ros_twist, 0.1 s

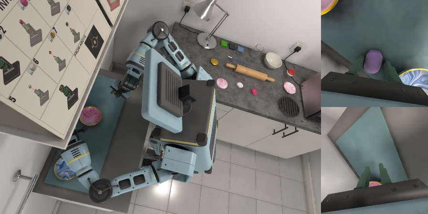R 465 -87 107, 35 -5 -94, -92 20 -35, 26. L 583 252 29, -1 0 -100, -57 82 1, 58. Camera 313 527 1250, -10 -48 -87, -94 -25 24

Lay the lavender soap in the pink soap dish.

right_twist: {linear: {x: 0.000, y: 0.000, z: 0.000}, angular: {x: 0.00, y: 0.00, z: 0.00}}
right_gripper: {position: 0.026}
left_twist: {linear: {x: 0.000, y: 0.000, z: 0.000}, angular: {x: 0.00, y: 0.00, z: 0.00}}
left_gripper: {position: 0.018}
